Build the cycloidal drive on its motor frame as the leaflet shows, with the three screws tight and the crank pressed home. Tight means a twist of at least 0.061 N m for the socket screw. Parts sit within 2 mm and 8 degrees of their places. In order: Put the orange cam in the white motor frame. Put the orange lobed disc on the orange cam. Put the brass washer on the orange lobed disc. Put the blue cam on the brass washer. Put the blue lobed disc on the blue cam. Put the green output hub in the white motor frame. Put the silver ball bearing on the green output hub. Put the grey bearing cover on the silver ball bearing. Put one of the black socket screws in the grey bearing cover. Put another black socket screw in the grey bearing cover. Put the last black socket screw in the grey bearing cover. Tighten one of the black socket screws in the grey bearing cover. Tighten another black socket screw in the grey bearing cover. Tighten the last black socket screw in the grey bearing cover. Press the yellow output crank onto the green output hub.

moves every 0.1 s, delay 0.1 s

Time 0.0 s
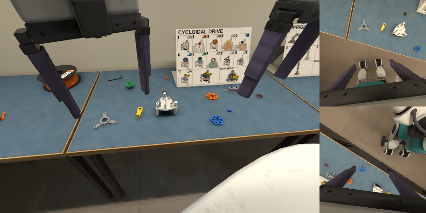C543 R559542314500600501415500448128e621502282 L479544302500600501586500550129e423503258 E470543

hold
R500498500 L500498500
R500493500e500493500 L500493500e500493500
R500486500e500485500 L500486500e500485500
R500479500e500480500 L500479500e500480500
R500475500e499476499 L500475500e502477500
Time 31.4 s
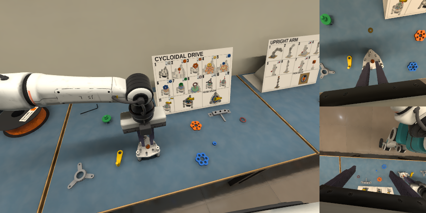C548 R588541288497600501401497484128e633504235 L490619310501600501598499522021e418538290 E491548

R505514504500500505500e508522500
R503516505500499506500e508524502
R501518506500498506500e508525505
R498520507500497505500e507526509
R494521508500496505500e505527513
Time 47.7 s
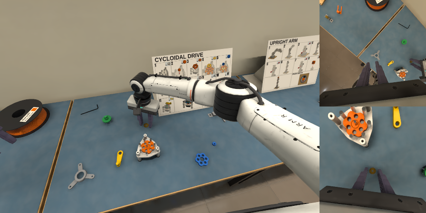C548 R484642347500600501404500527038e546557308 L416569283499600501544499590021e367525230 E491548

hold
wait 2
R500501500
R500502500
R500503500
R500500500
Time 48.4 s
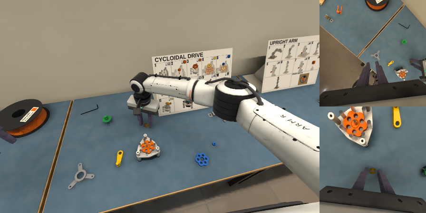C548 R484643347500600501404500527038e545557308 L416569283499600501544499590021e367525230 E491548

hold
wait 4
R500500500500500500462
hold
hold
hold
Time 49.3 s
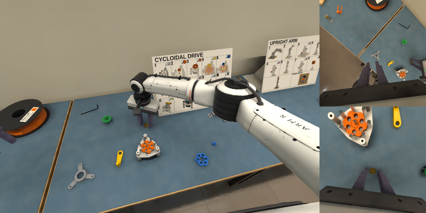C548 R484643347500600501404500527038e546557308 L416569283499600501544499590021e367525230 E491548

hold
hold
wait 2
R500494500
R500485500
R500473498
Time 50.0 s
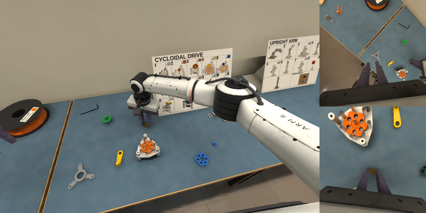C548 R484642347500600501404500527025e546557308 L416569283499600501544499590021e367525230 E491548

R499462495500499500500
R497457484500491500500
R494458471499482499500e512478505
R495470457499474499500e513483504
R500484448499469499500e515491503
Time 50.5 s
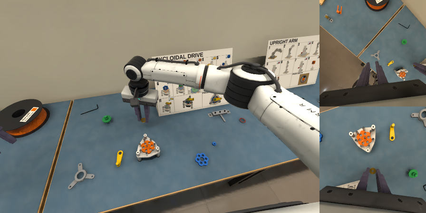C548 R482622340500600502401499513025e552548311 L416569283499600501544499590021e367525230 E491548

R509494447499468499500e520497502
R516499452499469499500e521500501
R516506462499476499500e518503500
R512511473499484499500
R506512486498492500500
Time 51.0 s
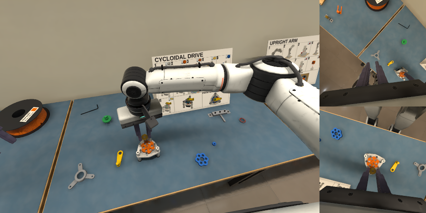C548 R487618315500600502408501460025e562545312 L416569283499600501544499590021e367525230 E491548

R502511494
R501508498
hold
hold
hold
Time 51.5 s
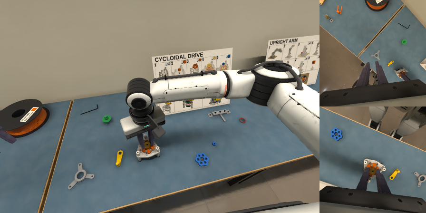C548 R489623311500600501411500454025e564548312 L416569283499600501544499590021e367525230 E491548

hold
R500502501
R499504502
R499505501501500499500
R499504500
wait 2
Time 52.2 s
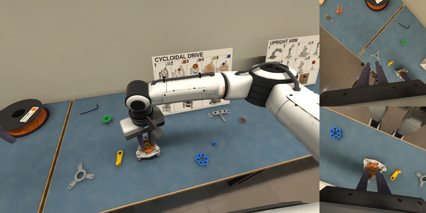C548 R489624311501600501411501454025e563549312 L416569283499600501544499590021e367525230 E491548

R500500500
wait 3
R500500500500500501500
R500501500
R500502500
R500503500
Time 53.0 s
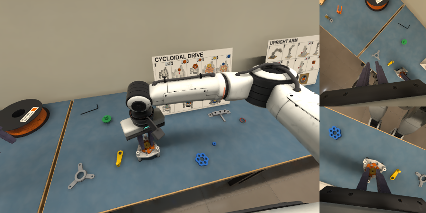C548 R489625311500600501411500454025e563549312 L416569283499600501544499590021e367525230 E491548

R500503500
R500503500
R500503500
R500504500
R500504500
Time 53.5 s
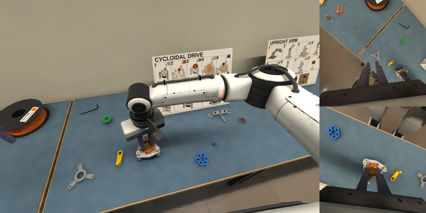C548 R489627311500600501411500454025e563550312 L416569283499600501544499590021e367525230 E491548

R500504500
R500504500
R500503500
hold
R500503500
R500500500
